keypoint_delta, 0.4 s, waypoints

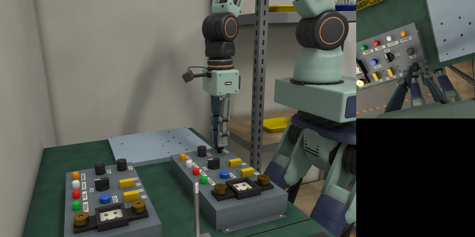R 102 272 751, 0 100 0, -29 0 96, 23. Base. Camera 348, -1 28 96, 100 3 0

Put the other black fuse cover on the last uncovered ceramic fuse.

R501509500492500522505500479 B500500500
